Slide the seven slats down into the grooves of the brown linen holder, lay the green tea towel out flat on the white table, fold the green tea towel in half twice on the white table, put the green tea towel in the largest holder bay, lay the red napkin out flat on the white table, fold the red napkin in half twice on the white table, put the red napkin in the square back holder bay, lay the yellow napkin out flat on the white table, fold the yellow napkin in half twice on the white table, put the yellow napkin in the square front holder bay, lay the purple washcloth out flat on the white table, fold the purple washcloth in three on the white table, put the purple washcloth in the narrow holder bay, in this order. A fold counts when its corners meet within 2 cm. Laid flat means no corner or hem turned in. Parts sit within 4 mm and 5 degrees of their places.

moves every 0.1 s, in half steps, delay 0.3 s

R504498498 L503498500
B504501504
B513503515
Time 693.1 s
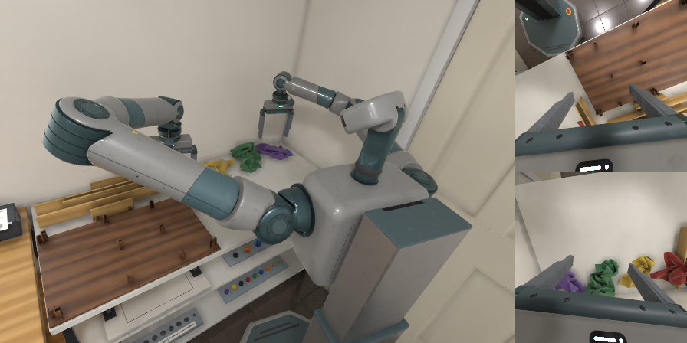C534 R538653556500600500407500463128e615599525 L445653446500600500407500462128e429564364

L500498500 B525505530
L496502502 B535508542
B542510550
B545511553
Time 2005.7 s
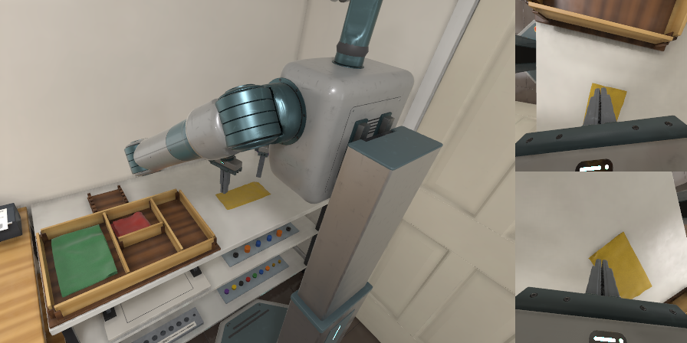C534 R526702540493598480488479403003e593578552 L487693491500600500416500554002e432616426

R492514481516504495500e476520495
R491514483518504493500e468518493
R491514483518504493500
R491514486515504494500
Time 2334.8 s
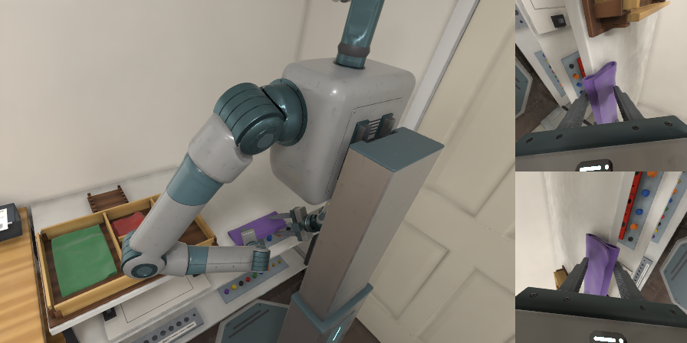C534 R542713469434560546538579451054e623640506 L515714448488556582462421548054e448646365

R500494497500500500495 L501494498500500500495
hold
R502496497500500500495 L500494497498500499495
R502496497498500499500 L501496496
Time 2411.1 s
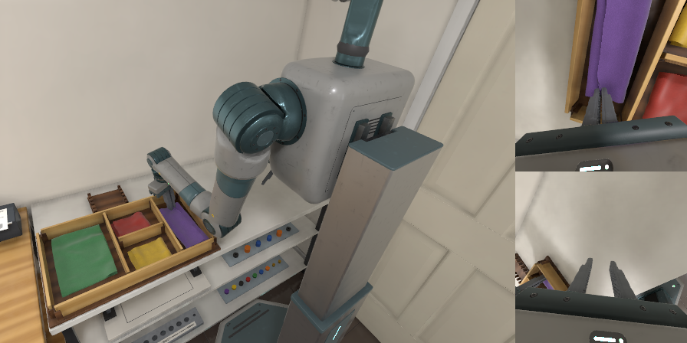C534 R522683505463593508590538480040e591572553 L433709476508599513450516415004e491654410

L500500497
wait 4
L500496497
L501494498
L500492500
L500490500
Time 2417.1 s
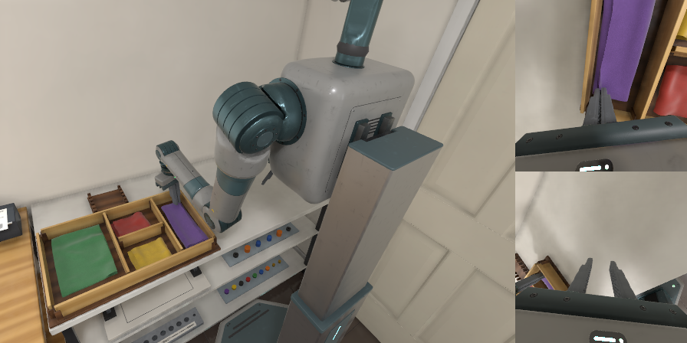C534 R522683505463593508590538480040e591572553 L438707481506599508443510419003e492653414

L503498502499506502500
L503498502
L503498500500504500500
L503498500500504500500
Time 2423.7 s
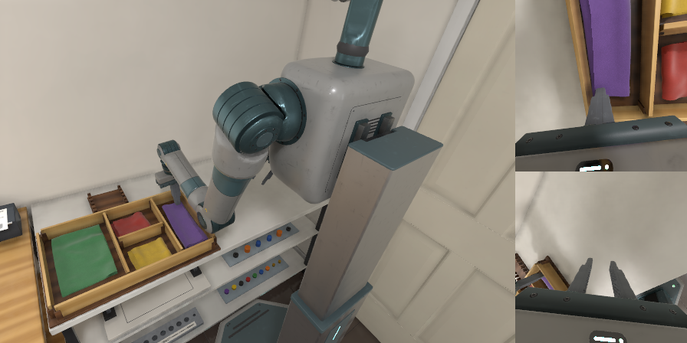C534 R522683505463593508590538480040e591572553 L438708482507600505423508437000e487653413

L504504501
L503504500
L503504500
L503504500
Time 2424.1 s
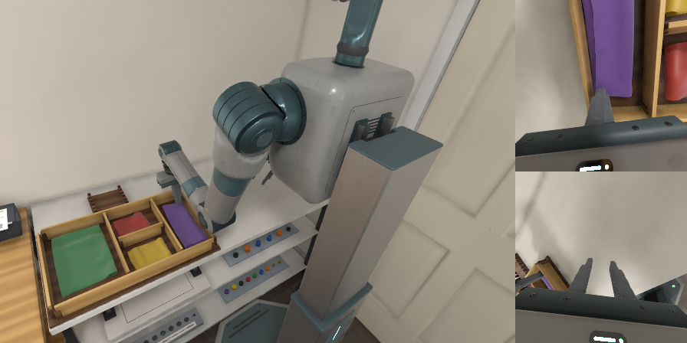C534 R522683505463593508590538480040e591572553 L439708483507600505423508437000e487653413

hold
hold
hold
L501498498
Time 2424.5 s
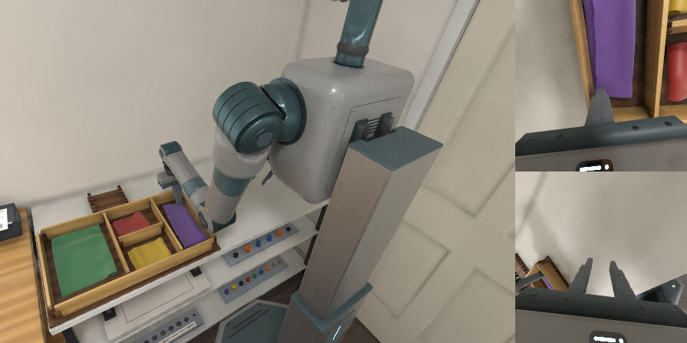C534 R522683505463593508590538480040e591572553 L440709483507600505423508436000e488653413

L501496498
L501492498
L500488497
L500486497
L500486497
L500484497
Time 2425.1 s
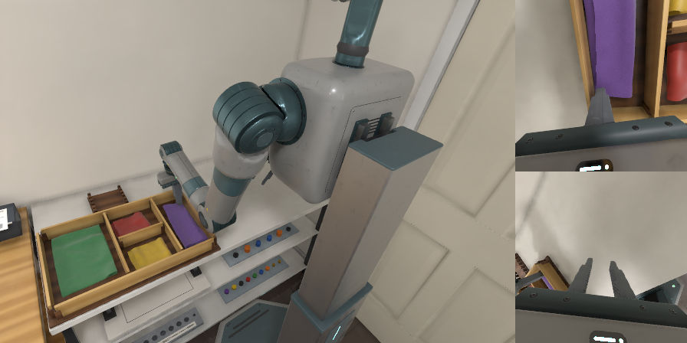C534 R522683505463593508590538480040e591572553 L440709483507600505423508437000e488653413

L500482493502500501500
L500478490502500504500
L501476483502500504500
L501472483504500505500
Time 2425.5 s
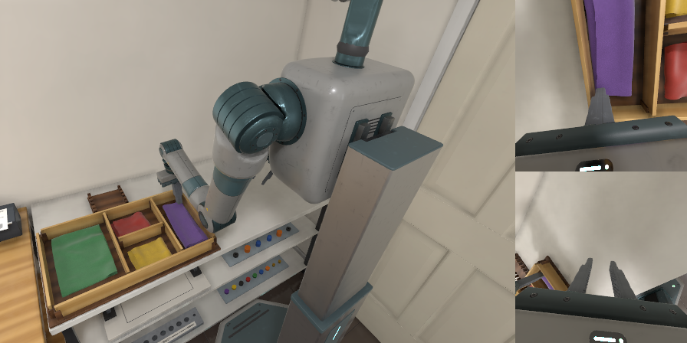C534 R522683505463593508590538480040e591572553 L440707483507600505423508437000e488653413

L500472480
L500472480502500504500
L500474480502500504500
L501474483504500505500
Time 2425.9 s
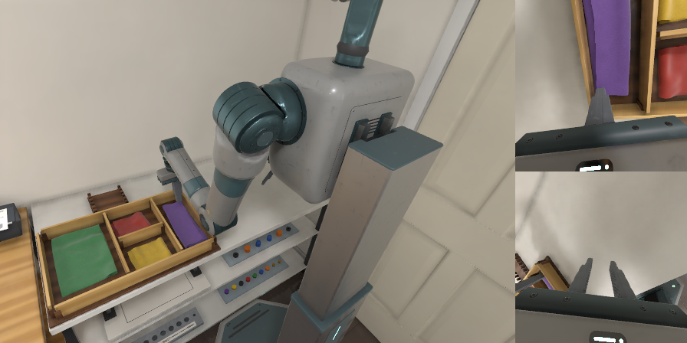C534 R522683505463593508590538480040e591572553 L440703481504600506423507437000e489654411

L501480486502500504500
L501484488
hold
hold
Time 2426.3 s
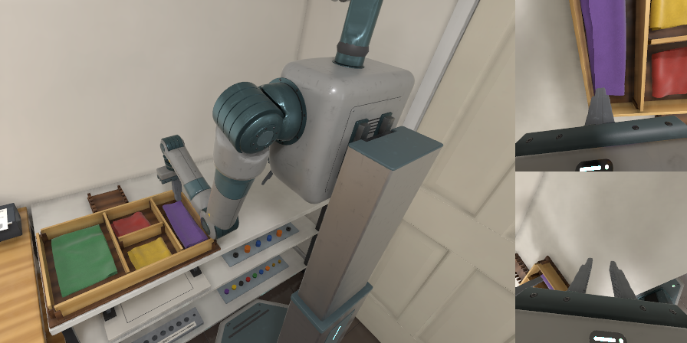C534 R522683505463593508590538480040e591572553 L440698478501600508423506437000e490655409

hold
L504498491502500501500
L509498482
L517498468502502504500
L526496457504502505500
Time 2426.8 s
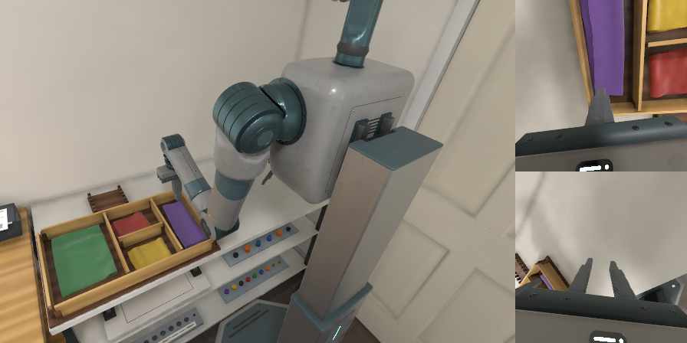C534 R522683505463593508590538480040e591572553 L440697477501600508423506437000e490655408

L533496447505502506500
L535494444506502505500
L537494442506502505500
L538496441505502504500
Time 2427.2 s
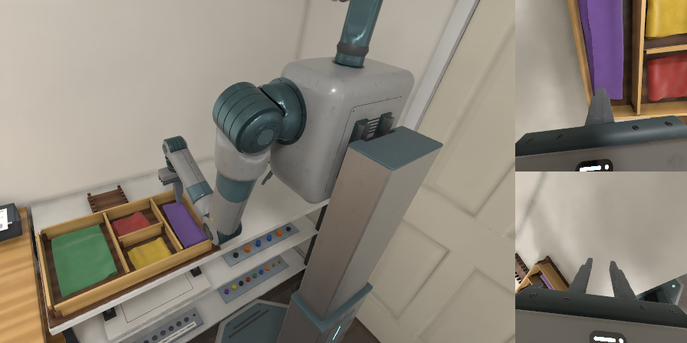C534 R522683505463593508590538480040e591572553 L442697473499600509422505437000e494657403

L538498441504500505500
L538498441505500506500
L538496441505500506500
L538496441506502505500
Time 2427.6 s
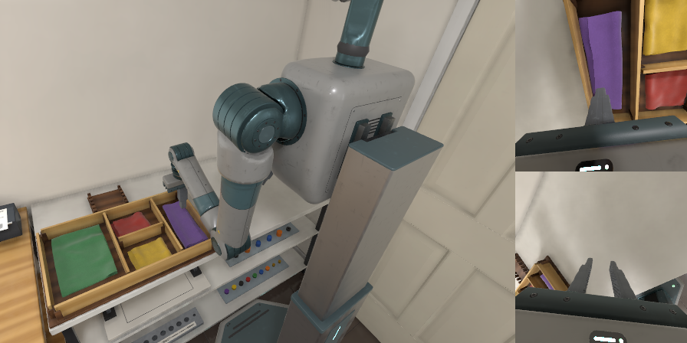C534 R522683505463593508590538480040e591571553 L449696464496599513421505438000e501660393

L537496442505502504500
L534496445505502504500
L528496456
L520498467503500502500e530498470
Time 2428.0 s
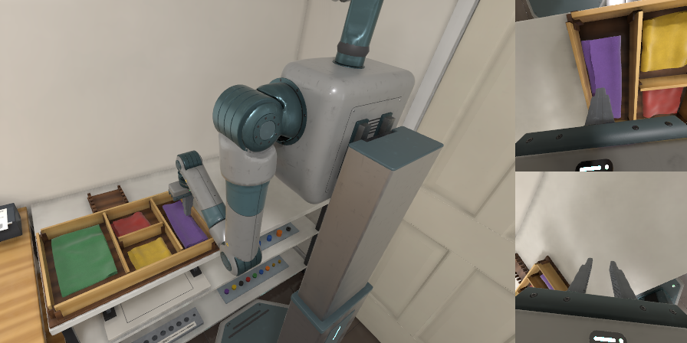C534 R522683505463593508590538480040e591571553 L455696454492598516421503439000e509661381

hold
hold
hold
hold
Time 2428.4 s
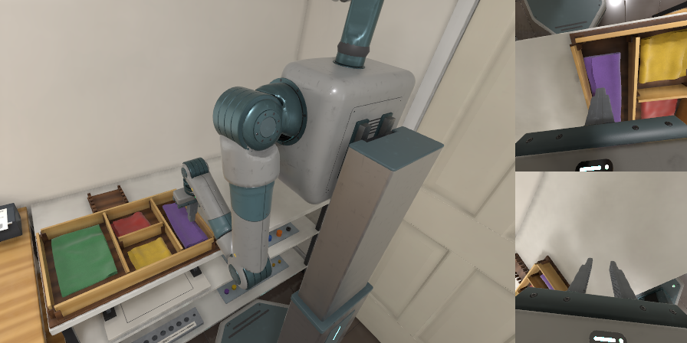C534 R522683505463593508590538480040e591571553 L460695447490598518421503439000e516661372

L501500496
L502502494498500499500
L503506492497500498500
L502510491494500495500
L502512491494500495500
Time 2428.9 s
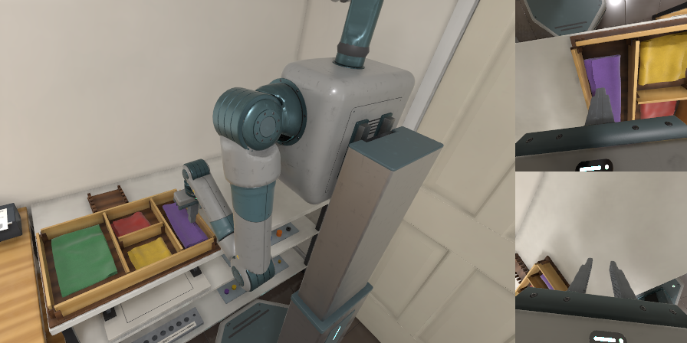C534 R522683506463593508590538480040e591571553 L461695446490598518421503439000e517661372

L502514491492500497500
L502514491492502497500
L503514490492502494500
L503514490492500494500
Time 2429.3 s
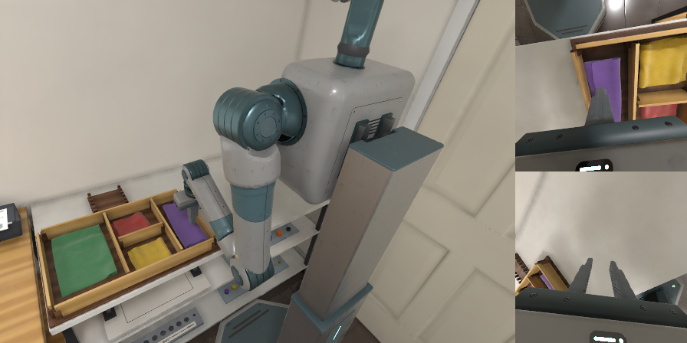C534 R522683505463593508590538480040e591571553 L461697445492598516421503439000e517661372

L503514490492500494500
L503514490492500494500
L503514490492500494500
L503512490494500495500
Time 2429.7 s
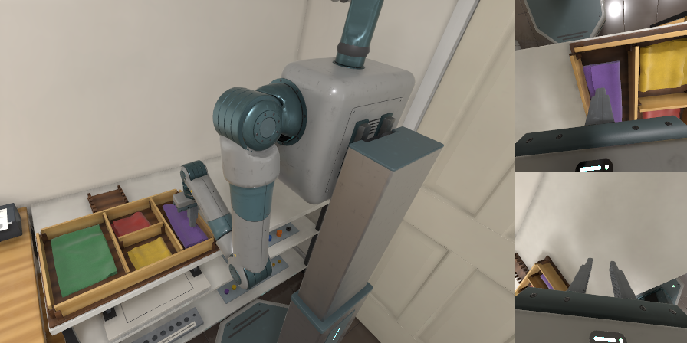C534 R522683505463593508590538480040e591571553 L462699444495599511420503440000e515661373

L503514490494500495500
L503514490494500495500
L502514491494500495500
L502512494
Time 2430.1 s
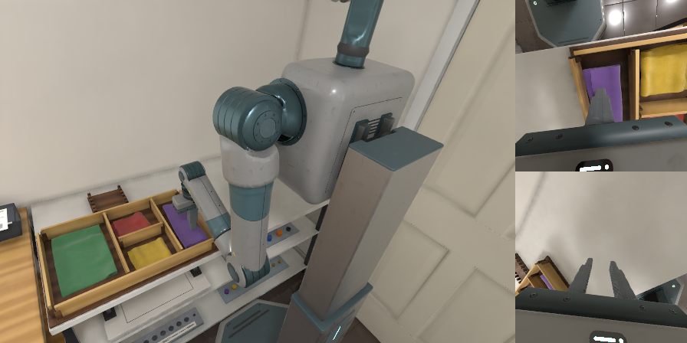C534 R522683505463593508590538480040e591571553 L462702443498600507421503439000e514661375

L501512496497500498500
L501512496
L500514497
L500514497
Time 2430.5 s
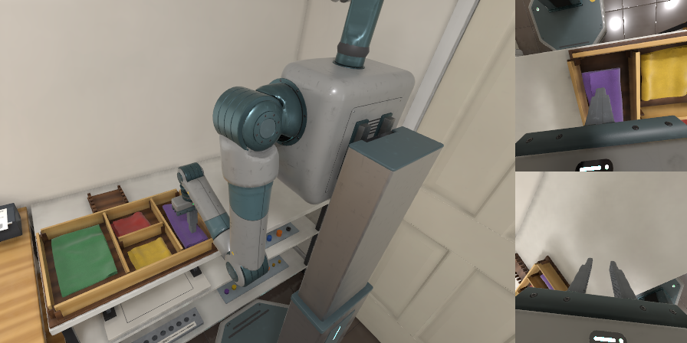C534 R522683505463593508590538480040e591571553 L462705441501600503421503439000e513661375

L500514497
L500512497
L501510498
L501508498
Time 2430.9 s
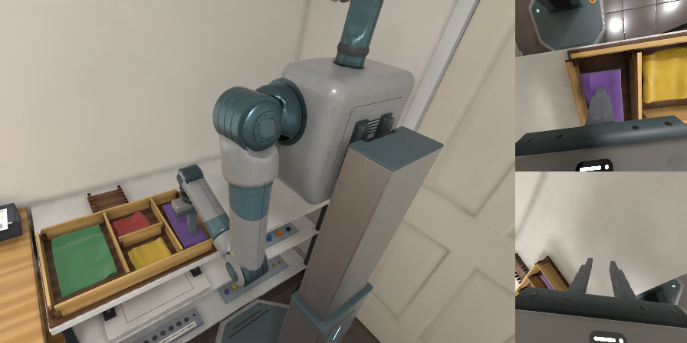C534 R522683505463593508590538480040e591572553 L463707441502600502421503439000e513661375

hold
L501502498
L503500500
L504500501
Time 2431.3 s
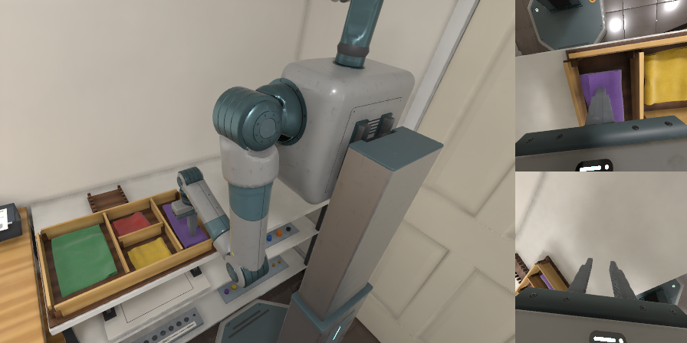C534 R522683505463593508590538480040e591571553 L463709441502600502421503439000e513661374

L506500502
L506500502
L506500502
L506498502
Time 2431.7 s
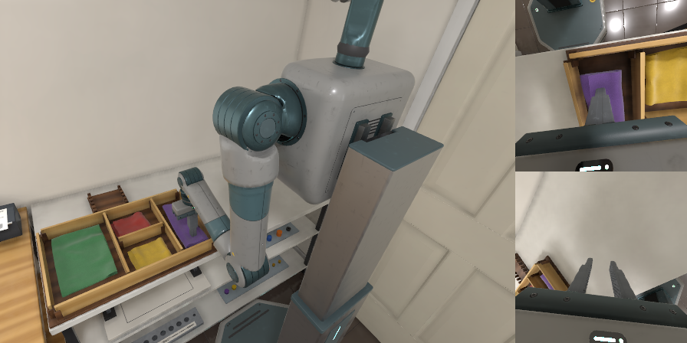C534 R522683505463593508590538480040e591571553 L463709441502600502421503439000e514661374

L506498502
L506498502
L508500503
hold
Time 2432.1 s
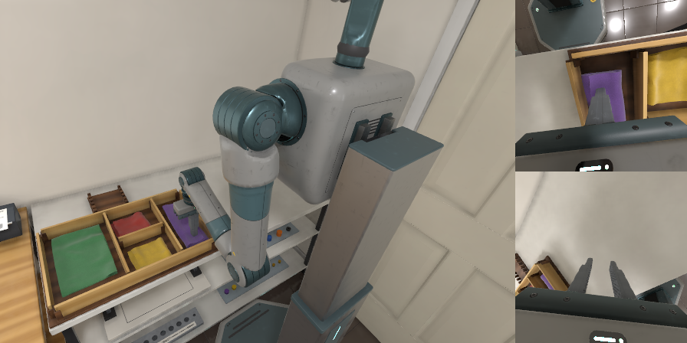C534 R522683505463593508590538480040e591571553 L464709442501600502421502439000e514661375

L505500504
L503498502
L503498502
hold
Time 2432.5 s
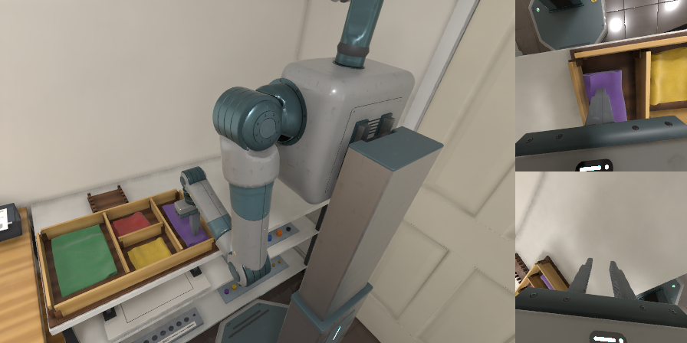C534 R522683505463593508590538480040e591571553 L465709443501600502421503439000e515661375

hold
hold
hold
hold
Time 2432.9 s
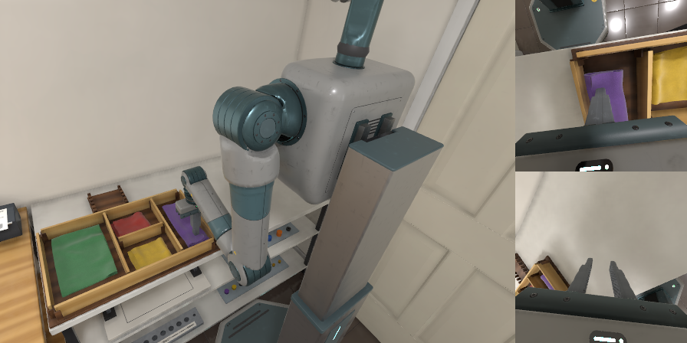C534 R522683505463593508590538480040e591571553 L465709443501600502421503439000e515661376

hold
L500498497
L500496497
L501494496
L499494494
L499494494
L499492494
L499492494501502498500
L502490494502506497500
